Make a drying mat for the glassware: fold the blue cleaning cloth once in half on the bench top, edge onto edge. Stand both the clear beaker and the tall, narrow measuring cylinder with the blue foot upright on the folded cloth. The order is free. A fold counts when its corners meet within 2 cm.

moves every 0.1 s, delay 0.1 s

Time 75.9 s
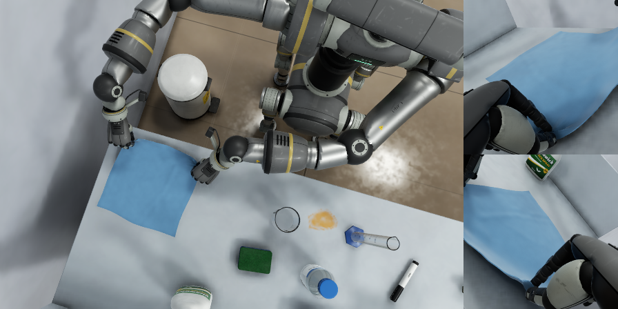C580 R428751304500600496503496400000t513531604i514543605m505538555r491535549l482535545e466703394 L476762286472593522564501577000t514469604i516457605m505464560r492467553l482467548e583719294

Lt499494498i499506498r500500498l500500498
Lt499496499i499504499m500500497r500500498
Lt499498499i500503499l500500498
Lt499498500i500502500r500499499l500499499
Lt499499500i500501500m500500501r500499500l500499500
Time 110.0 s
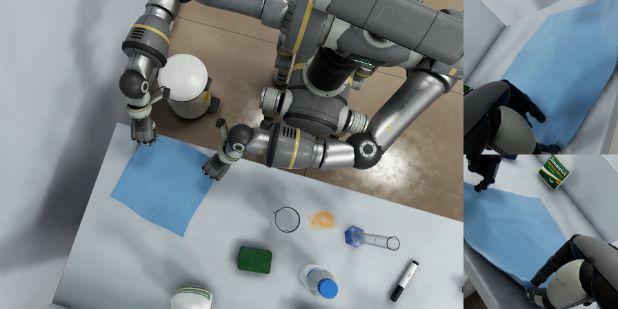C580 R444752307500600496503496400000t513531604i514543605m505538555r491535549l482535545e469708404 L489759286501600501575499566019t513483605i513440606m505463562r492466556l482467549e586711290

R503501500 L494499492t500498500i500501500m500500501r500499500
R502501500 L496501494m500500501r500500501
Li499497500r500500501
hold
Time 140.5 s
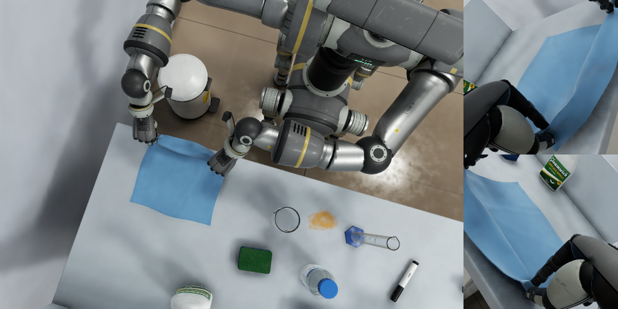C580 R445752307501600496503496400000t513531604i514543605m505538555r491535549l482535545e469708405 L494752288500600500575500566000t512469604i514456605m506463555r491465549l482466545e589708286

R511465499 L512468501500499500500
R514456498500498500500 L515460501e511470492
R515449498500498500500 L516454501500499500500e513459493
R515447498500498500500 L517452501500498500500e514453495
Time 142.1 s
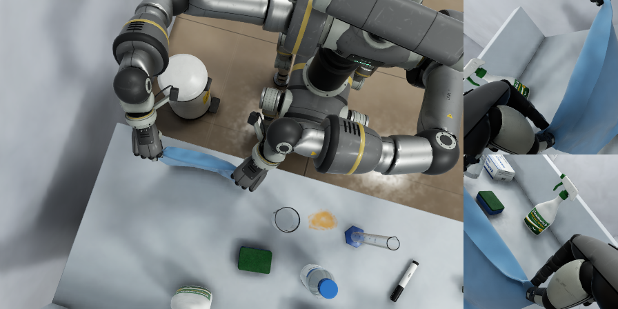C580 R458708287501600496511496401000t513531604i514543605m505538555r491535549l482535545e465692385 L509712273500600501571500570000t512469604i514456605m506463555r491465549l482466545e606672282

R490536467 L491534470
R490537467e500502473 L491534469
R490535468e501504471 L491533469
R491535468 L491533470e488530500
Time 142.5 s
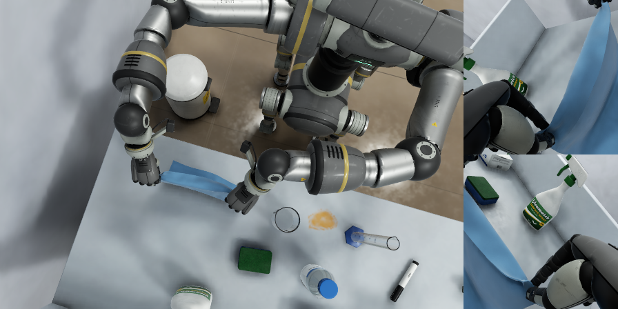C580 R454723273501600496511496401000t513531604i514543605m505538555r491535549l482535545e465691374 L506726260500600501571499570000t512469604i514456605m506463555r491465549l482466545e603682280

R491536468 L491533470e487534502
R492536473 L492534472
R499530496e500503497 L495532484
R506523523 L500529500
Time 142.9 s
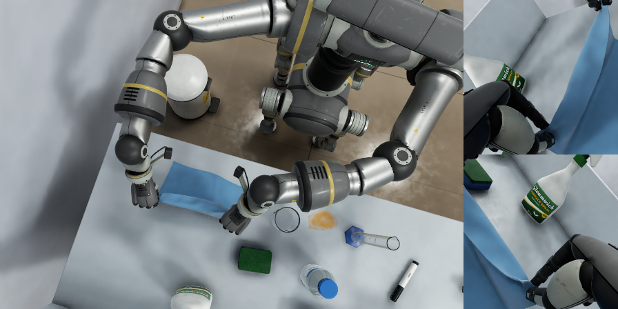C580 R451738261501600496511496401000t513531604i514543605m505538555r491535549l482535545e467693361 L502740248500600501571499570000t512469604i514456605m506463555r491465549l482466545e597695281

R510516537 L506521519e510515493
R511515538 L510514532e516512491
R511516534 L510512534
R509516531 L509511530
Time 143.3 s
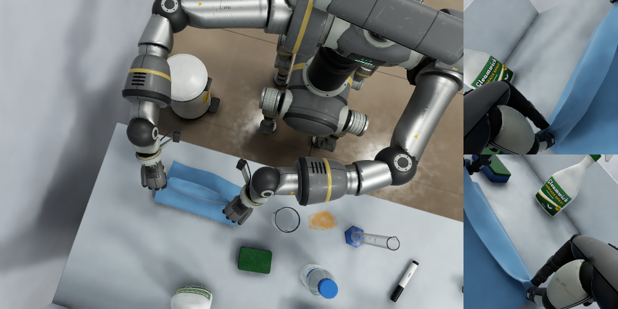C580 R455746276500600496511496401000t513531604i514543605m505538555r491535549l482535545e465695374 L505748257500600500571500570000t512469604i514456605m506463555r491465549l482466545e600701278

R507514526 L507510525
R506512519 L506509519
R504507510 L503506510e502507499
R501503503 L501502503
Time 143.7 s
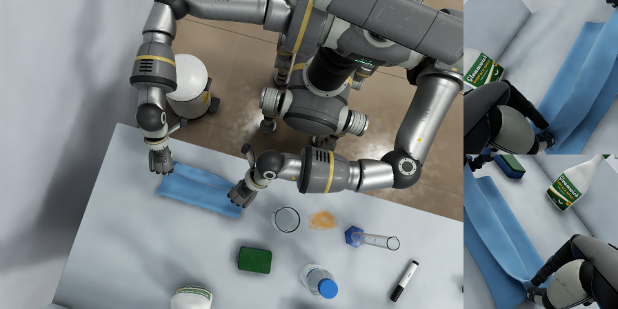C580 R458751285500600496511496401000t513531604i514543605m505538555r491535549l482535545e465699386 L508752266500600500571500570000t512469604i514456605m506463555r491465549l482466545e604703277

L500500500
hold
hold
R500500500
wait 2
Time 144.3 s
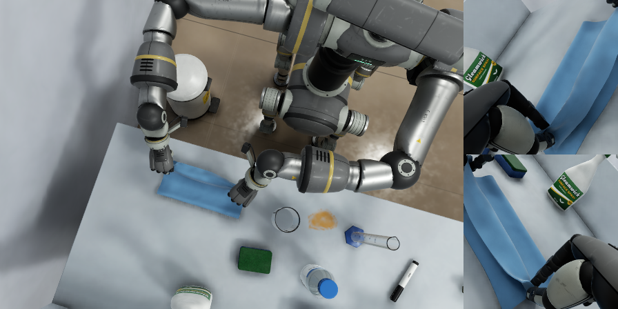C580 R458751286500600496511496401000t513531604i514543605m505538555r491535549l482535545e465700387 L508753266500600500571500570000t512469604i514456605m506463555r491465549l482466545e604705276

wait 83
R499495496 L499495497
R498489492 L498489494499501501500
R497484487 L498484491499501502500
R496483485500501500500 L498483489500501503500
R495482482 L496482485500501503500
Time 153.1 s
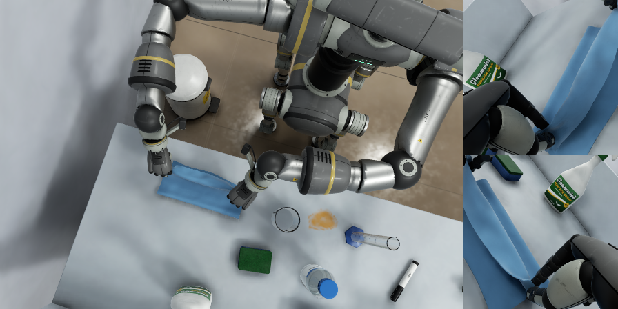C580 R457747283500600496511496401000t513531604i514543605m505538555r491535549l482535545e465698384 L507749264499600499572501570000t512469604i514456605m506463555r491465549l482466545e604703276

R494481478500502500500 L496482482500501503500
R493482473 L495482479500502503500
R493484470500501500500 L494484475499502503500
R492489470500501500500e504493468 L492490472499501503500
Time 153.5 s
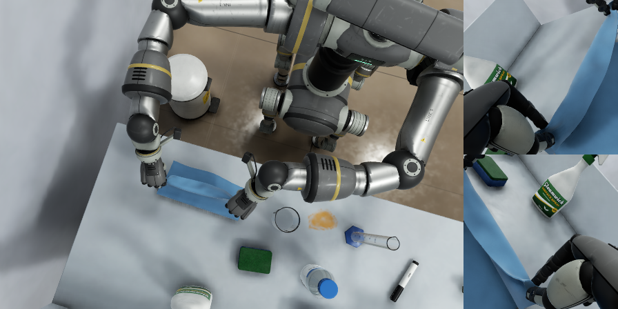C580 R455740273501600496509496400000t513531604i514543605m505538555r491535549l482535545e465694374 L505741257494600500573505568000t512469604i514456605m506463555r491465549l482466545e605701276

R491493471500502500500e505496469 L491496471499501503500
R492500475 L492505472500501503500
R494505479500501501500 L492512474500501503500
R495509485500501501500 L492517476499501503500
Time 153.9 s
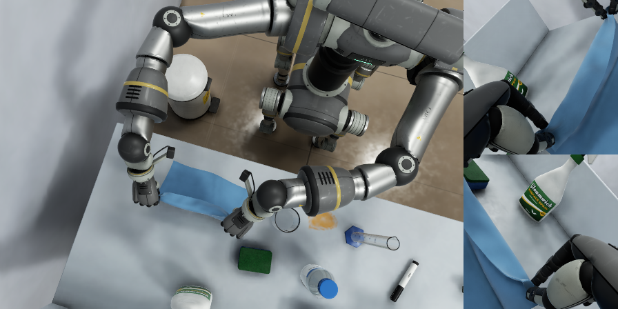C580 R452737261501600496507496400000t513531604i514543605m505538555r491535549l482535545e467691361 L502739245490599499574508567000t512469604i514456605m506463555r491465549l482466545e601702279

R495510489 L492519479499501503500
R496510492499501500500 L493519482499501503500
R498510493499501500500 L494517486
L496510492500501501500
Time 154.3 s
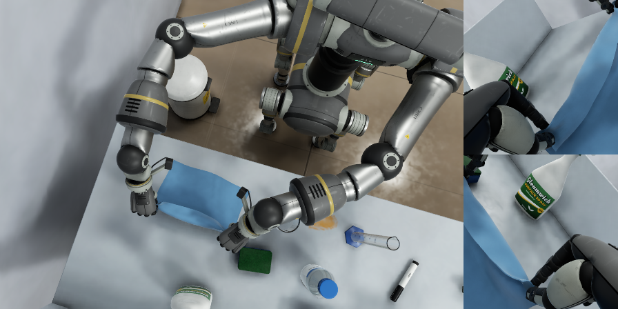C580 R450741256500600496506496400000t513531604i514543605m505538555r491535549l482535545e469692355 L498747236486599499575511565000t512469604i514456605m506463555r491465549l482466545e595707282

hold
R500499500 L500500500
hold
hold
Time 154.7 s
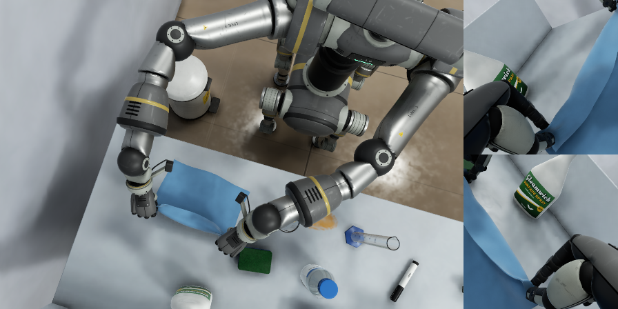C580 R449742255500600495505495400000t513531604i514543605m505538555r491535549l482535545e469693354 L497749234485599499575512565000t512469604i514456605m506463555r491465549l482466545e592709285

hold
hold
hold
hold
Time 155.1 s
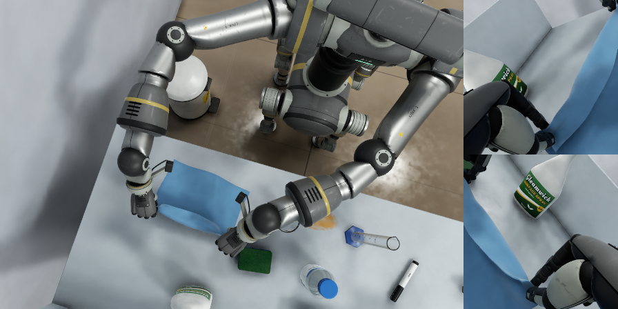C580 R449742255500600495505495400000t513531604i514543605m505538555r491535549l482535545e469693354 L497749234485599499575512565000t512469604i514456605m506463555r491465549l482466545e592709285

hold
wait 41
R503501507 L502500505500499499500
R506502514 L505500511500499498500
R508502521 L507500515500499497500e515495489
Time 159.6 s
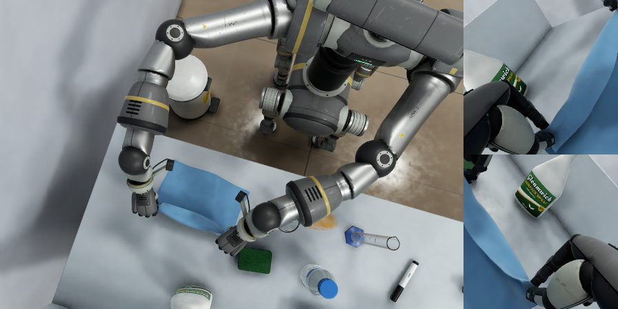C580 R450743257500600495505495400000t513531604i514543605m505538555r491535549l482535545e468693355 L498749235486599499575511565000t512469604i514456605m506463555r491465549l482466545e592709284

R509504523 L507501518500500496500
R510506524 L508503519500499496500
R510507525 L508503520501499496500
R510508525 L508504519501499496500
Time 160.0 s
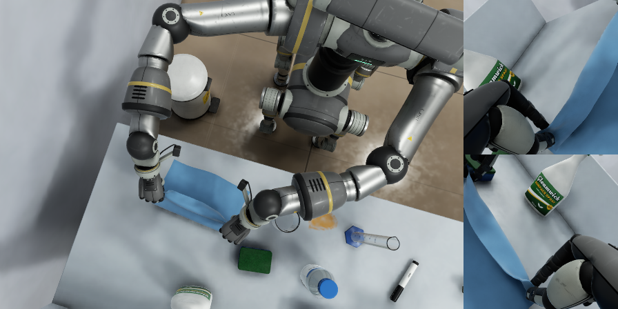C580 R454744266500600495505495400000t513531604i514543605m505538555r491535549l482535545e466693366 L501750243491600499574508566000t512469604i514456605m506463555r491465549l482466545e598707280

R509510523 L507505519501499496500
R508513520 L506507517501499496500
R507513518 L506507515501499496500
R506511515 L505507513501499497500
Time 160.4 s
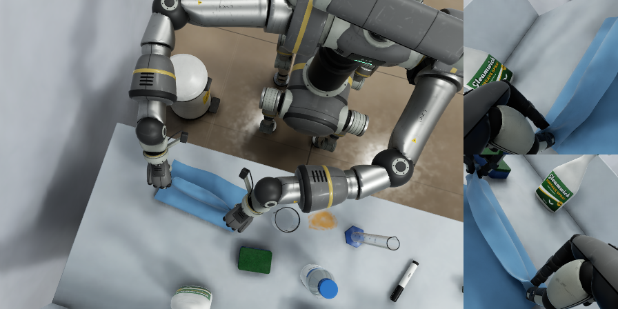C580 R458749276500600495505495400000t513531604i514543605m505538555r491535549l482535545e465696377 L504753250497600500574503568000t512469604i514456605m506463555r491465549l482466545e602707278

R505509513 L504505511500500497500
R503505507 L502503506500500498500
hold
hold
